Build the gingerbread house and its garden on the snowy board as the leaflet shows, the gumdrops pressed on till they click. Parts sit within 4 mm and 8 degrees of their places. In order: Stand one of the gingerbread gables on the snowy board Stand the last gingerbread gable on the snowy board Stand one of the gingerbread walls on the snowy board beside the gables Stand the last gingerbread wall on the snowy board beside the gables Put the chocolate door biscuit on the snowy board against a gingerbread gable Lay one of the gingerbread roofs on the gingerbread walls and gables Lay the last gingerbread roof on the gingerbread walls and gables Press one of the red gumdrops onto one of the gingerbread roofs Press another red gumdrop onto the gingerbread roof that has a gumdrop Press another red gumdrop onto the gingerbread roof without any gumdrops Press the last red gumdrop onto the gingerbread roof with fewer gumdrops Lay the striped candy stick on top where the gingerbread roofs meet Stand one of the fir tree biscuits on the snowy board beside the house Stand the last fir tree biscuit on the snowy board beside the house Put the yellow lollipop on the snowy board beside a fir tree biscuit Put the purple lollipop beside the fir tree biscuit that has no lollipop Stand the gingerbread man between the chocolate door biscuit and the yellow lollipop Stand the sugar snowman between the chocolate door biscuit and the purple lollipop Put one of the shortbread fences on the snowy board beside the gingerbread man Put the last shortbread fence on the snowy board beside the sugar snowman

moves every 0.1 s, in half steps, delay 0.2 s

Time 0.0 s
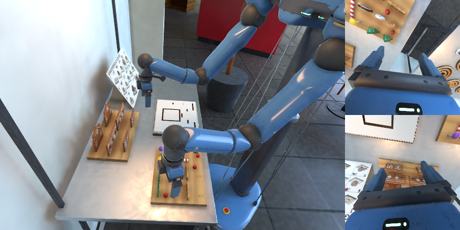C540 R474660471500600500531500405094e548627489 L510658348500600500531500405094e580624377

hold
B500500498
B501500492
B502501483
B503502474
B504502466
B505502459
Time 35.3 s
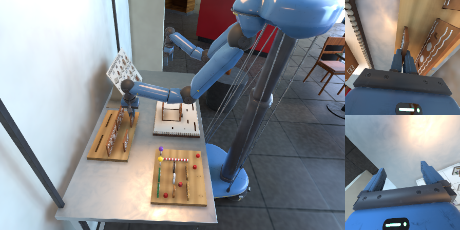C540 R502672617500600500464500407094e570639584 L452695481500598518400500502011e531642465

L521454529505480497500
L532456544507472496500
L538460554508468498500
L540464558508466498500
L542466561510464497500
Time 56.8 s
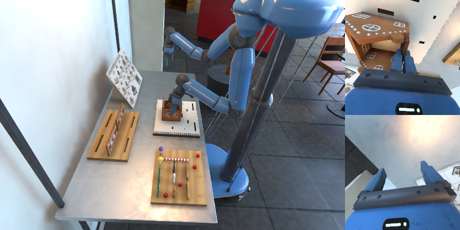C540 R502672617500600500464500407094e570639584 L512690485482598501501501400011e594652455

L500508500
L500508500
L500510500
L502510499
L502508499
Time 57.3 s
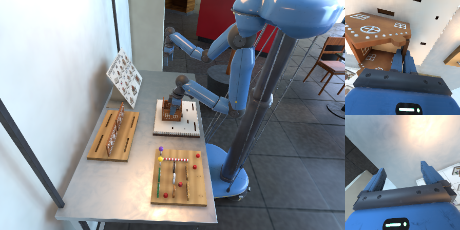C540 R502672617500600500464500407094e570639584 L512692485482598501501501400010e594652454

L500508500
L500506500
L500504500
L500500500
hold
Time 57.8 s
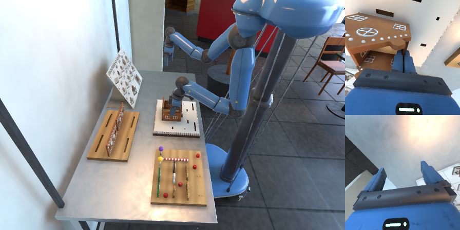C540 R502672617500600500464500407094e570639584 L512694485482598501501501400007e594652454

hold
hold
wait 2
L501502502500500500514
L501502502500500500509
hold
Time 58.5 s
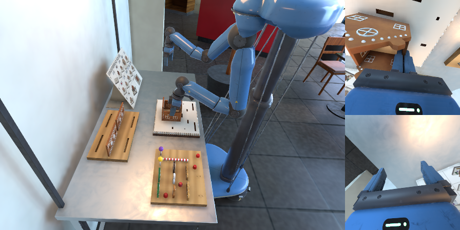C540 R502672617500600500464500407094e570639584 L512694485482598501501501400007e594652454

L500502500
hold
hold
hold
hold
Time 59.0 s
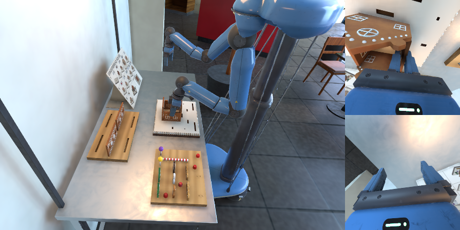C540 R502672617500600500464500407094e570639584 L512694485482598501501501400016e594652454

L500496500
L503488501
L504476500500500500510
L506462499
L506454494
L503456485
L495466466498500501528
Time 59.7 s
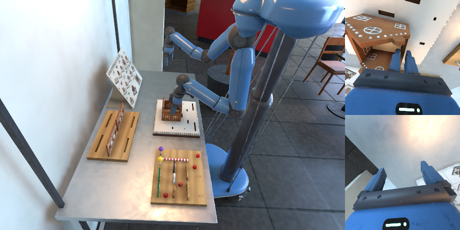C540 R502672617500600500464500407094e570639584 L513689485482598501501501400017e594652454

L482476441496498500500
L476484422495498499500
L475494408495500499500
L477504400494500497500
L484510396495500496500
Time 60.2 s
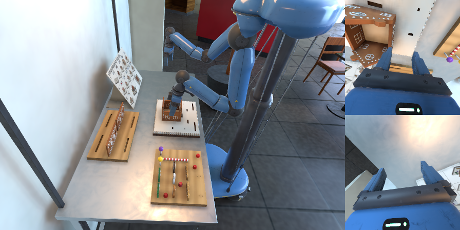C540 R502672617500600500464500407094e570639584 L510680473482598499501499400054e593653458

L493510396498502497500
L503512397501502497500
L511514399501500497500
L521512400502500499500
L532510403502500503500
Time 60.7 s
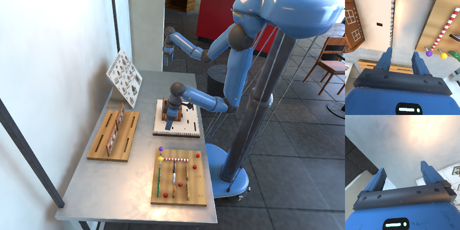C540 R502672617500600500464500407094e570639584 L506682445485599498500498400054e587653464

L540510406502500508500
L544512408503500510500
L544512408501500513500
L542514412500500516500
L537520419497498515500
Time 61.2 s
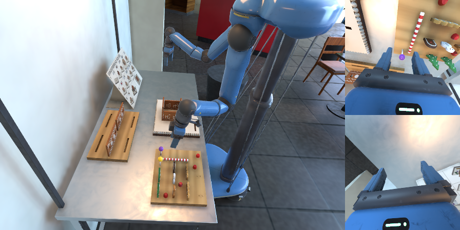C540 R502672617500600500464500407094e570639584 L515686418480598502499502400054e583654467

L528524431496498514500
L515528450497498511500
L504528470497498506500
L499524489
L496516498
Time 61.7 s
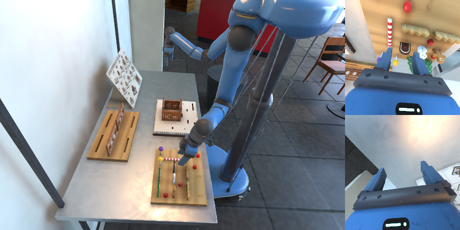C540 R502672617500600500464500407094e570639584 L523691398467594501500502400054e579654466

hold
hold
L500500500
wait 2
L496504500
L491512500498502501500
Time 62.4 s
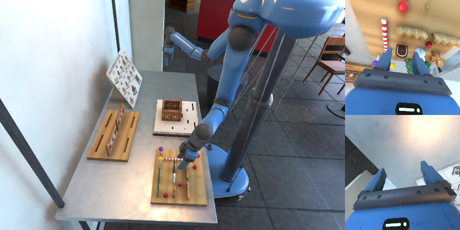C540 R502672617500600500464500407094e570639584 L523695396466594500501500400054e579654466

L487524501
L487534501
L487536498
L488532500
L491524500
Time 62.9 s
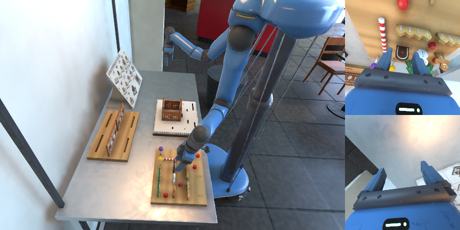C540 R502672617500600500464500407094e570639584 L520700397466594500500500400054e579654466

L496514500
L497506499
hold
hold
L500500500500500500460
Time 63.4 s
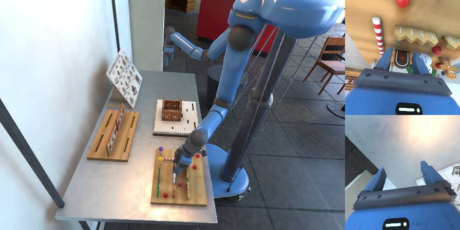C540 R502672617500600500464500407094e570639584 L518706397466594500500500400054e579654465

L500500500500500500460
L502498499500500500460
L502498499500500500460
L500500500500500500461
hold
L500498500
L500490500
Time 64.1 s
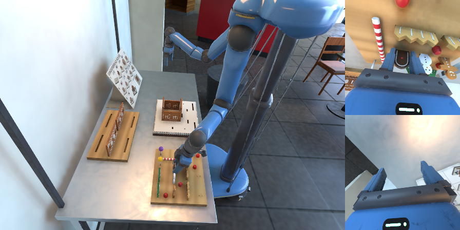C540 R502672617500600500464500407094e570639584 L518706396466594500500500400039e579654465

L500482500
L501472502
L499466505
L491464521501502495500
L484466541499506487500
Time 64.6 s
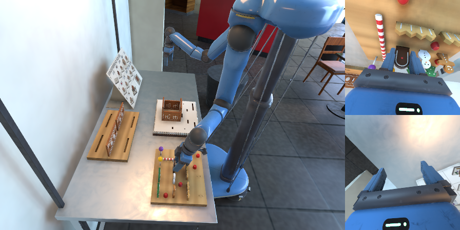C540 R502672617500600500464500407094e570639584 L518701397466594500500500400039e579654465

L478474566497508479500
L477482585496510472500
L483490591492508470500
L488496588486506471500
L494498586480506472500
